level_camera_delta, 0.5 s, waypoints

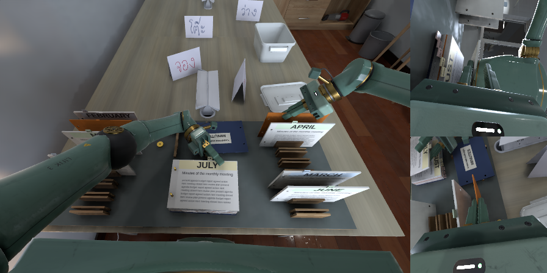R 281 445 389, -64 77 1, 2 0 100, 2. L 46 493 228, 61 3 -79, -6 -99 -9, 26. Base. Head 2 56. Camera 1343, 0 83 56, 100 0 0

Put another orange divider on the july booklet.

R492346495495500500498 L501522522564500496499 B500500500
